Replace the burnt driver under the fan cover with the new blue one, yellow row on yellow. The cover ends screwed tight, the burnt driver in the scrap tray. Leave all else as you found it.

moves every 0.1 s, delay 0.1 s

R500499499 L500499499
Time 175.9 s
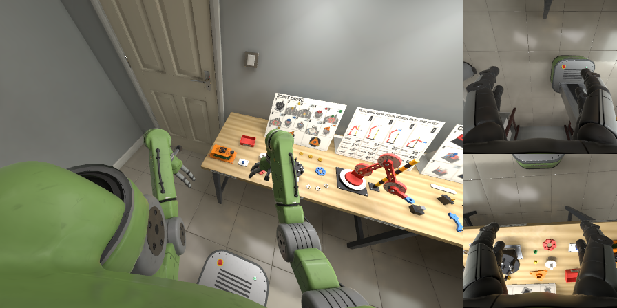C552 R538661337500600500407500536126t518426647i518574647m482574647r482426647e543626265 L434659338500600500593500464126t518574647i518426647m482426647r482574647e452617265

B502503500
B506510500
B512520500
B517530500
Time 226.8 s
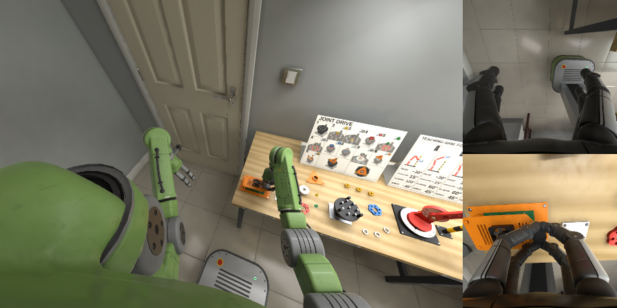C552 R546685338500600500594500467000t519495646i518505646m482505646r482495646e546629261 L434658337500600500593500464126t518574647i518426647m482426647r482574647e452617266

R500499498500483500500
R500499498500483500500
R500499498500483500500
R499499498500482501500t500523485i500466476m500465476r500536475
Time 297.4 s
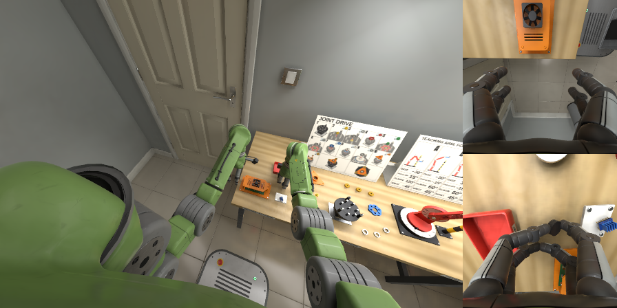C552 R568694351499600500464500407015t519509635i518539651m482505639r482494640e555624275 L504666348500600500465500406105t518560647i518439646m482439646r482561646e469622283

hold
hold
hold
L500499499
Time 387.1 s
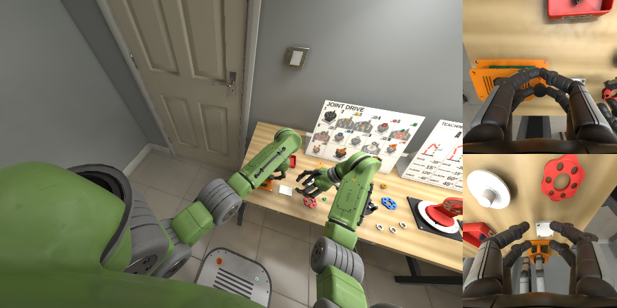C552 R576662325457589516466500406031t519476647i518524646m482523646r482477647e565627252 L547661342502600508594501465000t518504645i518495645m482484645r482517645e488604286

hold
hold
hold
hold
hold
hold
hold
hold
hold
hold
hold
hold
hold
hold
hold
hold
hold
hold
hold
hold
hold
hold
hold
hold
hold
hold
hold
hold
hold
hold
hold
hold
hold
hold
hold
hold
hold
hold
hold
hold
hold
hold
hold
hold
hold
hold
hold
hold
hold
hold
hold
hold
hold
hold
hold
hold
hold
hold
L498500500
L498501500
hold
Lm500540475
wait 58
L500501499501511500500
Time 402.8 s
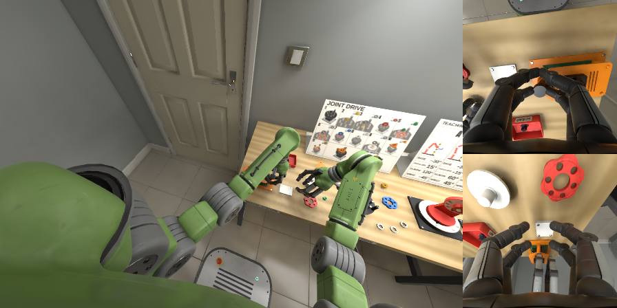C552 R577661326457589516466500406031t519476647i518524646m482523646r482477647e565625252 L543660335497600493413501550000t518504645i518495645m482484645r482517645e489614288

L496501502500525501500
L496501502500525500500e501498501
L497501502500526500500
L497501503500526500500
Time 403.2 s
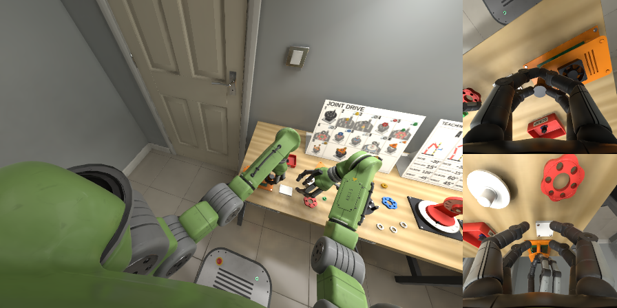C552 R577661326457589516466500406031t519476647i518524646m482523646r482477647e565626252 L542661336494600495438500578000t518504645i518495645m482484645r482517645e489615288

L497501503500525500500e501500501
L497501502500525501500
L498501502500526501500
L498501503500526500500e501502501
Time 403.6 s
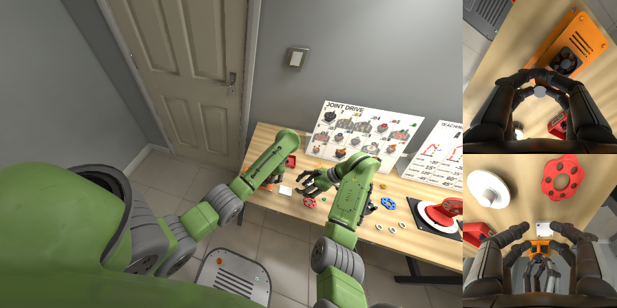C552 R577662326457589515466500406031t519476647i518524646m482523646r482477647e565626252 L541662337492600498471500596000t518504645i518495645m482484645r482517645e489616288

Re501503502 L498501503500525500500
L498501504500525500500
L498501504500525501500
L499501503500525501500
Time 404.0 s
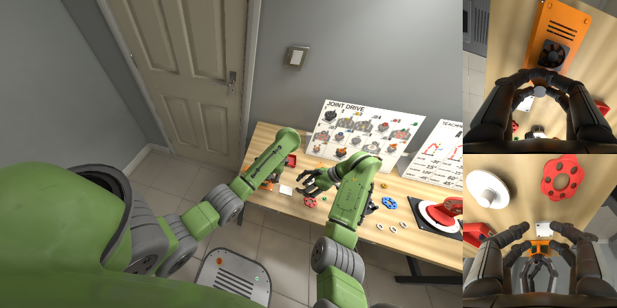C552 R576661326457589516466500406031t519476647i518524646m482523646r482477647e565626252 L541661339492600500508500600000t518504645i518495645m482484645r482517645e490616289

L499501502500526500500
L499501502500526500500
L500501502501525500500
L500501503501525500500
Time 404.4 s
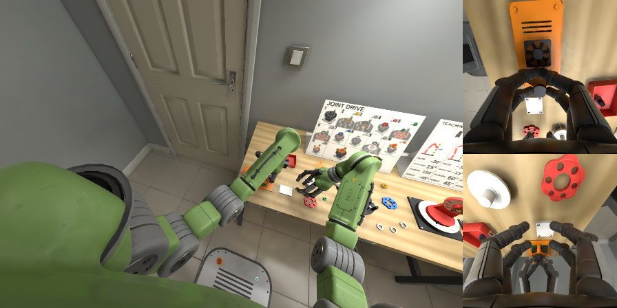C552 R576661325457589515466500406031t519476647i518524646m482523646r482477647e565626252 L541661340493600503544500590000t518504645i518495645m482484645r482517645e490619288

L501501503500526501500
L501500503500526501500
L501500502500525500500
L501500502500525500500
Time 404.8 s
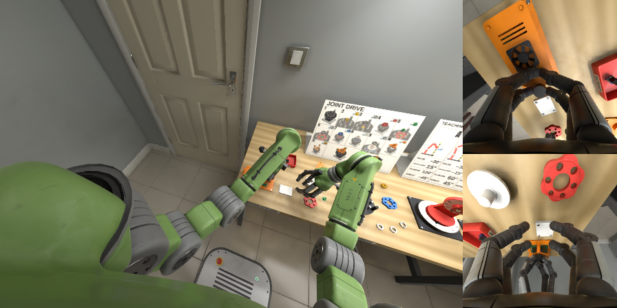C552 R576661326457589516466500406031t519476647i518524646m482523646r482477647e565626252 L542661342494600506574501567000t518504645i518495645m482484645r482517645e491621289

L502500502500525500500
L502500501501526500500
L502500501501524500500
L501500500500515500500
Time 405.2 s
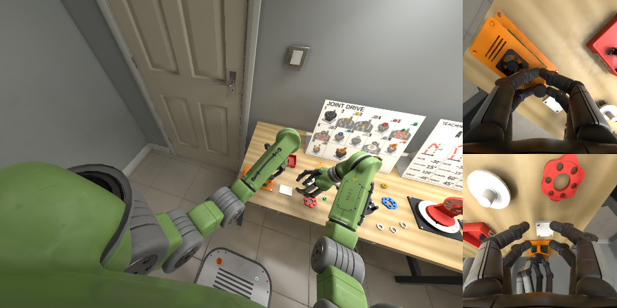C552 R576661326457589516466500406031t519476647i518524646m482523646r482477647e565626252 L544661343496600508594501535000t518504645i518495645m482484645r482517645e491623289

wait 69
L499499499
L499498499
L499497500
L499496500
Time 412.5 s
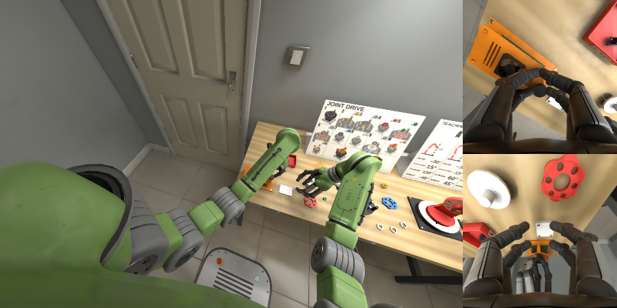C552 R576661325457589515466500406031t519476647i518524646m482523646r482477647e565626252 L544661343497600508596501527000t518504645i518495645m482484645r482517645e491623289

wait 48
L499496500
L499495500
Lr500459474
hold
Lm500541474
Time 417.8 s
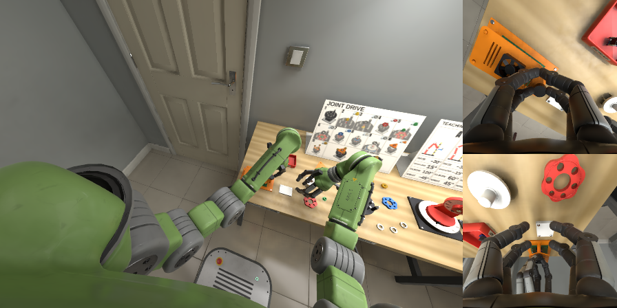C552 R576661325457589515466500406031t519476647i518524646m482523646r482477647e565626252 L544661342497600508596501527000t518504645i518495645m482484646r482517646e491623289

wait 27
Lt500475483m500540475r500460475
Lt500484489i500527482m500531483r500469483
Lt500504498i500502496m500510495r500489495
Lt500519502i500483502m500494501r500505501
Lt500519502i500480502m500492501r500507501
Li500483503m500492501r500508501
Lt500505501m500495501r500505501
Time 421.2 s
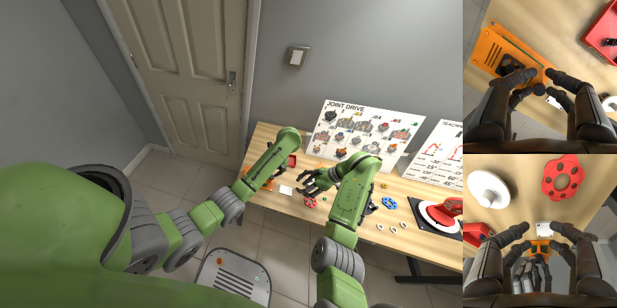C552 R576661325457589516466500406031t519476647i518524646m482523646r482477647e565626252 L544659343497600509596500527020t518519646i518484646m482479646r482521646e491623289

Lm500499500r500501500
L499500499
L499496499
R499499499 L498493498500497500500
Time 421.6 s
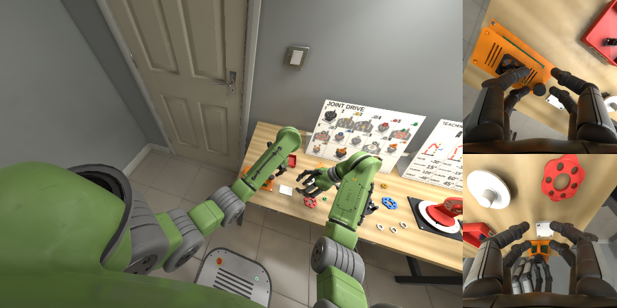C552 R576661325457589515466500406031t519476647i518524646m482523646r482477647e565626252 L544660343497600508596501527033t518524647i518476647m482475647r482525647e491623289

L496495497500483500500
L494498497500467500500
L494499496500460499500e497486499
Re501499502 L495499494499458499500
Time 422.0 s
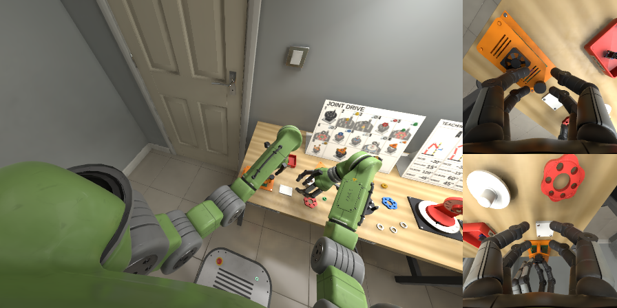C552 R576661325457589516466500406031t519476647i518524646m482523646r482477647e565626252 L543658342495600507587501550033t518524647i518476647m482475647r482525647e491620289

L498500494499458498500
L501502494499458497500
L504501494499459496500
L506501495499458496500
